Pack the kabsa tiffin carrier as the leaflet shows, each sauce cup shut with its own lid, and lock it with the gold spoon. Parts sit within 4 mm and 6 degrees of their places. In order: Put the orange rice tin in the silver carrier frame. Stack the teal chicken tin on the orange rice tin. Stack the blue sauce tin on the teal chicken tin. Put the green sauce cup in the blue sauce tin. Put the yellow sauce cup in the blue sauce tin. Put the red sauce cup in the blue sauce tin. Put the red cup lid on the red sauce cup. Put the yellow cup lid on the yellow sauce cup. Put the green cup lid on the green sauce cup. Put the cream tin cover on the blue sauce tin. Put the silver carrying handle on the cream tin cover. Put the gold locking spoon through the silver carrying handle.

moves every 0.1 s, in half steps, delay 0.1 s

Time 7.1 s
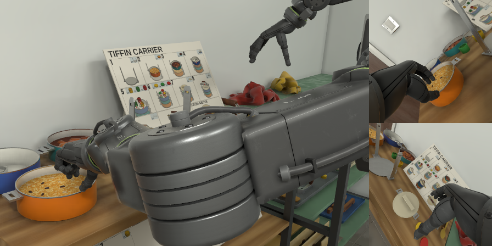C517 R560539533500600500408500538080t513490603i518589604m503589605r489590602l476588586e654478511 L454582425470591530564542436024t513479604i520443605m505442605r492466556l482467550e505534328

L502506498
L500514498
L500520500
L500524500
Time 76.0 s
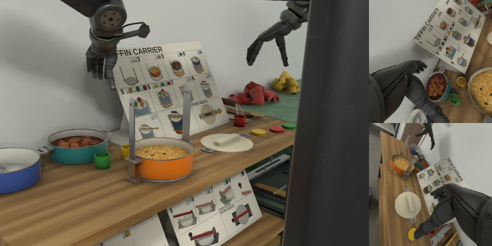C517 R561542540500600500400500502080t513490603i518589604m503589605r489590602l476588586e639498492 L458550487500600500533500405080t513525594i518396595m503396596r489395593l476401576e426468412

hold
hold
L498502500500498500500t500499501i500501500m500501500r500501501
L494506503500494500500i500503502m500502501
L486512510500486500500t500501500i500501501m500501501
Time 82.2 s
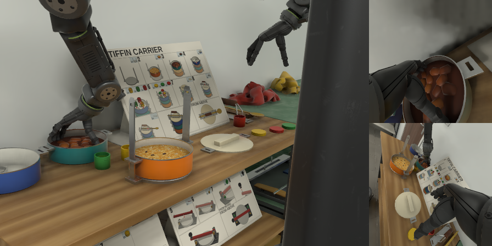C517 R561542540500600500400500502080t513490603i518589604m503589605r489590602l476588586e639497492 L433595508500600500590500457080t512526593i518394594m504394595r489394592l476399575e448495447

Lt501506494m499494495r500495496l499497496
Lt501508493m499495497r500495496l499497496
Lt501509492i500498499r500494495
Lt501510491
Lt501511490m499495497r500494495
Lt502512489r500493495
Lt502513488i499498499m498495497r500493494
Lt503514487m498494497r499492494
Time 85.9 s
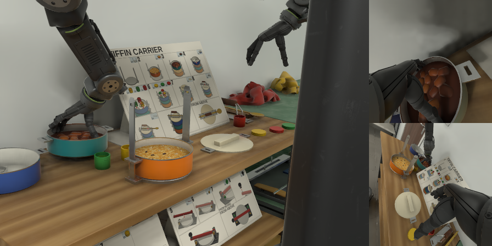C517 R561542540500600500400500502080t513490603i518589604m503589605r489590602l476588586e639497492 L435591508500600500590500457080t503524593i517390590m504389591r490389588l474395569e445492446

L503476494502496500500r499483482
L505464495504494499500m496492494
L508452489504498499500t510526471i504491493
L509444479504504499500e465462475
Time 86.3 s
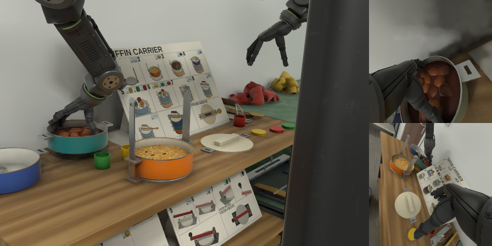C517 R561542540500600500400500502080t513490603i518589604m503589605r489590602l476588586e639497492 L435587508501600502591500459080t504524593i517390590m504388590r490389588l474395569e443491445

L510442469504516499500
L512442461502528500500i504491492m496493495
L512442455500536500500
L515442450498540500500t510526471
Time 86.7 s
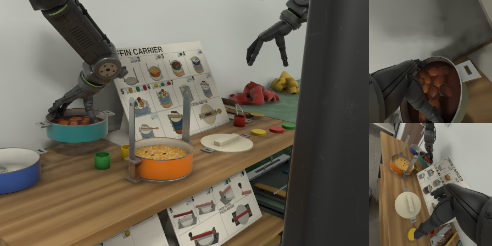C517 R561542540500600500400500502080t513490603i518589604m503589605r489590602l476588586e639497492 L436578503501600504587501451080t504524593i517390590m504388590r490389588l474395569e437484439

L517442450498540500500r498483482
L517444450498540500500
L516450456500540500500m496494495
L515456462500540500500r498483481
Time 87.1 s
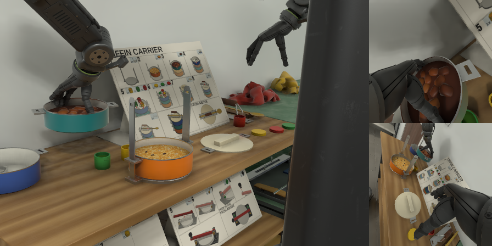C517 R560542540500600500400500502080t513490603i518589604m503589605r489590602l476588586e639497492 L438570496502600503575501434080t504524593i518390590m503388590r490389588l474395569e430477427

L514464470500540498500m496494496
L514468472498540500500e488470458
L512470473500542500500
L514470476500540500500t510526471
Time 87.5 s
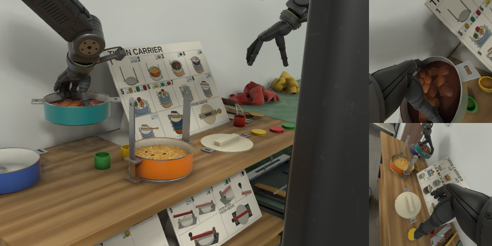C517 R560542540500600500400500502080t513490603i518589604m503589605r489590602l476588586e639497492 L441563490502600502555501417080t504524593i517390590m503388590r490389587l474395569e427472418

L516470476500540500500m497495497r498483482
L519468480500540500500
L519468482500540500500i504491492r497483482
L518466484500540500500
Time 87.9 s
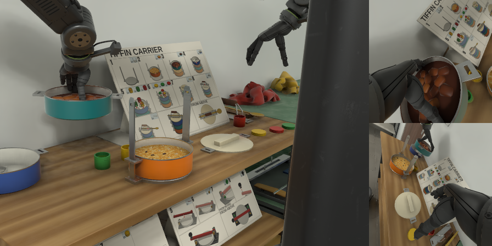C517 R560542540500600500400500502080t513490603i518589604m503589605r489590602l476588586e639497492 L443559487503600502534501406080t504524593i518390590m503388590r490389587l474395569e426468411

L520466485500540500500
L522466489500540500500t510526471
L523468491500540500500m497496498
L521472491498538500500r497482483
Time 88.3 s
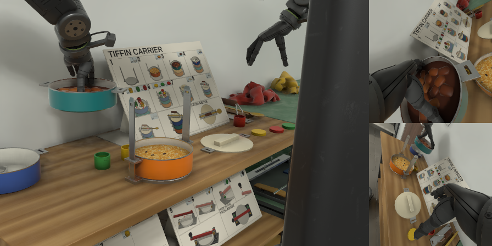C517 R560542540500600500400500502080t513490603i518589604m503589605r489590602l476588586e639497492 L446554485503600501510500401080t504524593i517390590m503388590r490389587l474395569e425465405

L521474493500538500500m498496498r497483483
L519476493500540500500e501496490
L519476493500540500500i504490492
L519476493500540500500t510526471
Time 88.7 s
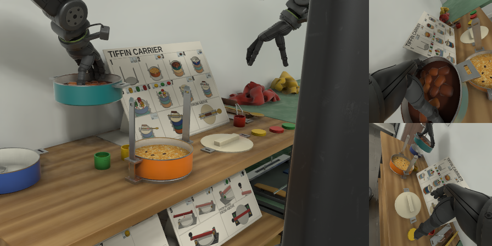C517 R560542540500600500400500502080t513490603i518589604m503589605r489590602l476588586e639497492 L449550484503600499487500401080t504524593i518390590m503389591r490389588l474395569e425463403

L519476493500540500500
L519476493500540500500i504490491m499497498
L521476493500540500500
L523478493500540500500
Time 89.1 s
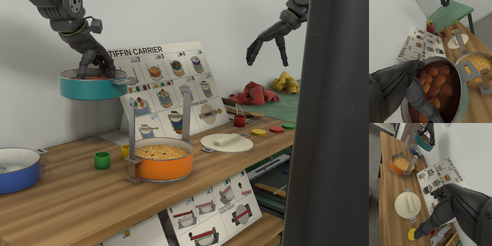C517 R560542540500600500400500502080t513490603i518589604m503589605r489590602l476588586e639497492 L452547483503600498465500406080t505524593i518390590m503389591r490389588l474395569e425462402

L525478493500540500500i504490490m499497497r496482481
L525478495502542500500
L527478498502542500500t509526471
L527480496500540500500i503490491
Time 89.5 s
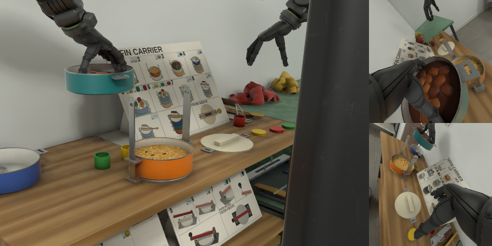C517 R560542540500600500400500502080t513490603i518589604m503589605r489590602l476588586e639497492 L455544482503600498446500416080t505524593i518390589m503389590r490389588l474395569e425462402

L527482496500540500500t510526471
L527484496500540500500m499497498r495482481
L527486496500540500500
L529488496500540500500t510526471r495482480
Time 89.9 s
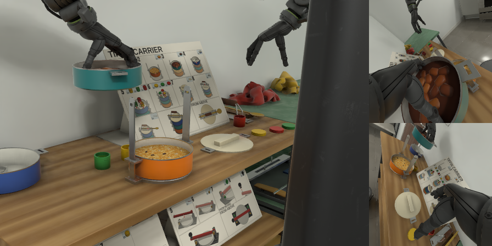C517 R560542540500600500400500502080t513490603i518589604m503589605r489590602l476588586e639497492 L460542481502600497425500433080t504524593i518390589m503389590r490389588l474395569e425462405

L531490496500540500500m500497499
L531490498500540500500
L533492499500540500500
L534494501500538500500t510526471i502489492m500497499
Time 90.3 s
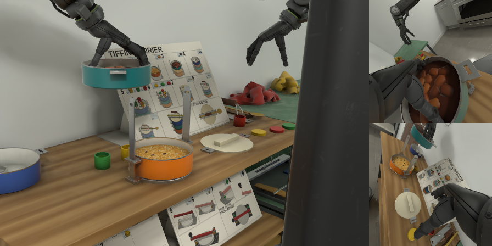C517 R560542540500600500400500502080t513490603i518589604m503589605r489590602l476588586e639497492 L464541481502600497413500450080t504524593i518390589m503389590r490389588l474395569e425462410

L538498501500538500500
L540498502500540500500r494482480
L540496502500540500500i503489490
L540496502500540500500i503489489
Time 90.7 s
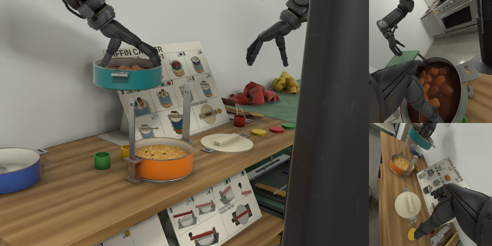C517 R560542540500600500400500502080t513490603i518589604m503589605r489590602l476588586e639497492 L470541481501600496403500475080t504524593i517390591m503389591r490389588l474395569e426462417

L540498500500540500500
L542498500500540500500t510526471i503489488m501498498
L542496500500540500500
L540494500500540500500
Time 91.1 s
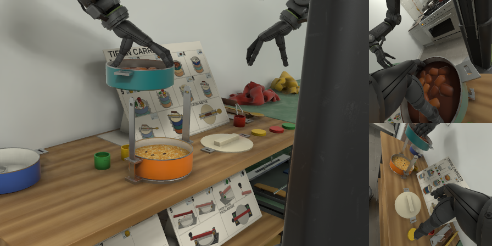C517 R560542540500600500400500502080t513490603i518589604m503589605r489590602l476588586e639497492 L477541482500600496400500498080t504524593i518390590m503389591r489389588l474395569e427463425

L540494500500538500500i503489490r495481480
L538496499500538500500m501498499e517496553
L536498501502538500500
L534498503502536500500m501498499
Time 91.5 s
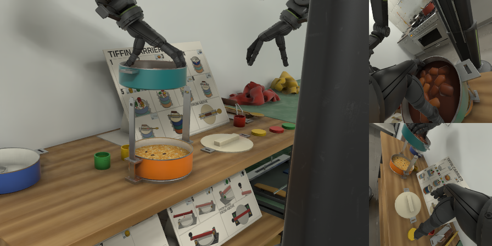C517 R561542540500600500400500502080t513490603i518589604m503589605r489590602l476588586e639497492 L483541482499600496402499521080t504524593i518390589m503389590r490389588l474395569e429464433

L528496502500528500500
L522496499500520500500t509526471
L514496498500512500500t510526471i503489491
L506496497
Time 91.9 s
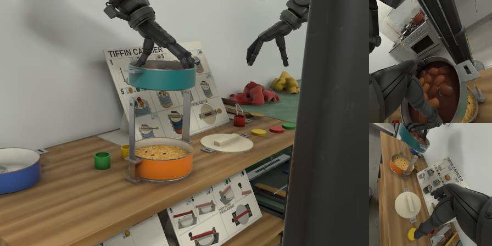C517 R561542540500600500400500502080t513490603i518589604m503589605r489590602l476588586e639497492 L488541483498600496407499537080t503524593i518390589m504389590r490389588l474395569e432464440

hold
Lm500499500
Lt510526471r494481479
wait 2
L503498496i503489490m500500499
L501502496
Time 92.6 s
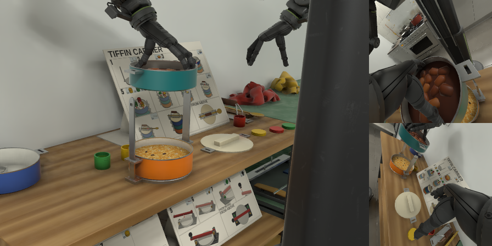C517 R561542540500600500400500502080t513490603i518589604m503589605r489590602l476588586e639497492 L488541483498600497408499538080t504524593i518390590m504389591r489389588l474395569e433464441

L501510496
L501516496
L503522496t510526471m500500501
L503524496r495481479
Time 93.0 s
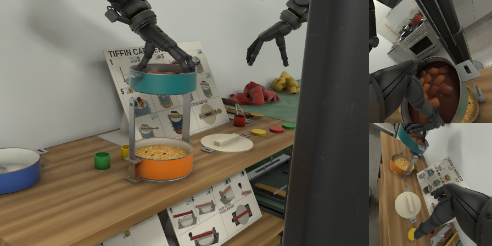C517 R561542540500600500400500502080t513490603i518589604m503589605r489590602l476588586e639497492 L488543482498600496408499538080t504524593i518390590m504389590r489389588l474395569e433465441

L502524498
L502524498
L500518498
L500510498
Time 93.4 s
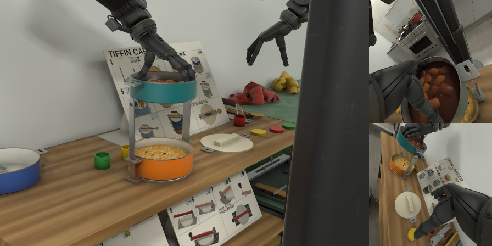C517 R561542540500600500400500502080t513490603i518589604m503589605r489590602l476588586e639497492 L488548483498600496408499538080t504524593i518390590m504389591r489389588l474395569e434468442

L500502498r495481478
Lt510526471
hold
hold
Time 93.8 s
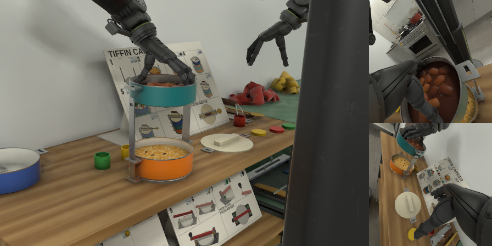C517 R561542540500600500400500502080t513490603i518589604m503589605r489590602l476588586e639497492 L488550483498600496408499538080t504524593i518390590m504389591r489389588l474395569e434469442

L500498498
L500500498
L498502498
L499504496502500498500
L499506496i503488489
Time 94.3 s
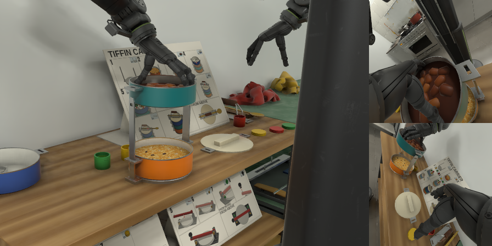C517 R561542540500600500400500502080t513490603i518589604m503589605r489590602l476588586e639497492 L488551483498600496408499538080t504524593i518390590m504389591r489389588l474395569e434469442

L499508496504500499500t510526471
L498510498
L498510498
L500510498
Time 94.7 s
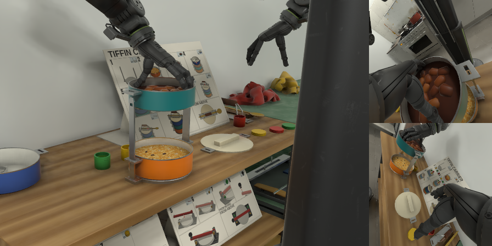C517 R561542540500600500400500502080t513490603i518589604m503589605r489590602l476588586e639497492 L487552482498600498408499538080t503524593i517390590m504389591r489389587l474395569e434470442

L503508496i504488489
L503508496r496481479
L501508496
L500508498t510526471
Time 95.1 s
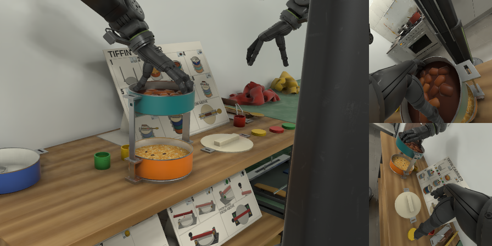C517 R561542540500600500400500502080t513490603i518589604m503589605r489590602l476588586e639497492 L487555482499600498408499538080t504524593i518390590m504389591r489389588l474395569e434471442

L502508500r495481480
L502508500
L502508498e507502511
L502510498
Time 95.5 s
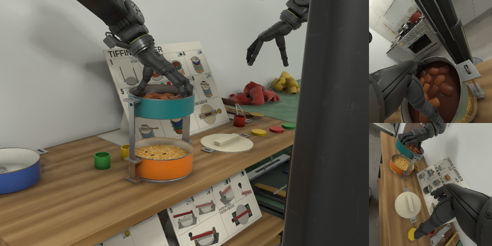C517 R561542540500600500400500502080t513490603i518589604m503589605r489590602l476588586e639497492 L487557483499600498408499538080t504524593i518390590m504389591r490389588l474395569e435472443

L502508498
L502506498
hold
Lt510526471
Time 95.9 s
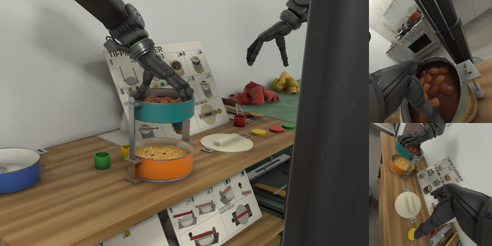C517 R561542540500600500400500502080t513490603i518589604m503589605r489590602l476588586e639497492 L487559483499600498408499538080t504524593i518390590m504389591r490389588l474395569e436473444

hold
hold
L500498498i503488489
L500500498
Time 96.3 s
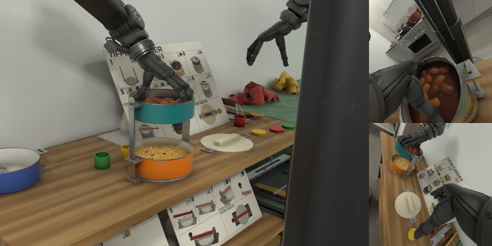C517 R561542540500600500400500502080t513490603i518589604m503589605r489590602l476588586e639497492 L487559483499600498408499538080t505524593i518390590m504389591r490389588l474395569e436473444

L501504496i503488488
L501506496r494481479
L500510498i502488488
L500512498t510526471
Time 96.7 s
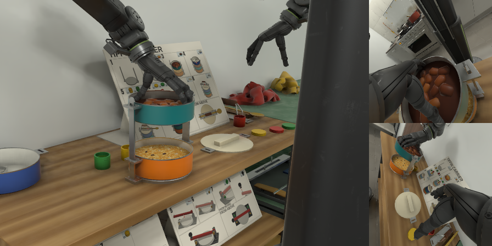C517 R561542540500600500400500502080t513490603i518589604m503589605r489590602l476588586e639497492 L487560483499600498408499538080t504524593i518390590m504389591r490389588l474395569e436474444

L500518498
L501522496i503488489r495481478
L501524496
L500524498
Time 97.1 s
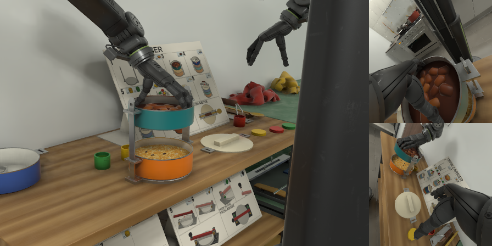C517 R561542540500600500400500502080t513490603i518589604m503589605r489590602l476588586e639497492 L487564483499600498408499538080t504524593i517390589m504389591r489389588l474395569e437476444

L500524498
L498526498
L501526496i503488490
L500526498r495480478
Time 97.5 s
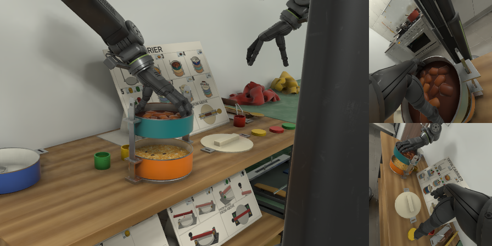C517 R561542540500600500400500502080t513490603i518589604m503589605r489590602l476588586e639497492 L487569482499600498408499538080t504524593i518390589m504389591r489389588l474395569e438479445

L500526498t510526471e512514512
L500526498r496481478
L500526498
L500526498r496481479
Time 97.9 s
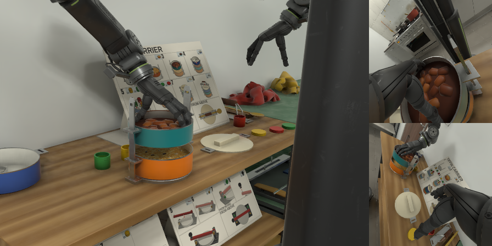C517 R561542540500600500400500502080t513490603i518589604m503589605r489590602l476588586e639497492 L487574482499600498408499538080t504523594i517390590m504389591r489389587l474395569e440482446

L500524498
L498520498t510526471
L501516496
L501512496i504488489
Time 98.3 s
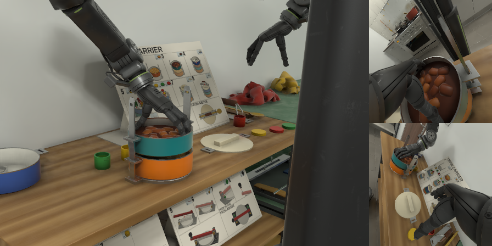C517 R561542540500600500400500502080t513490603i518589604m503589605r489590602l476588586e639497492 L487579482499600498407499538080t504523594i517390590m504389591r489389587l474395569e442485447

L501506496
L500506498
Lr496482480
Lt510526471i504488488
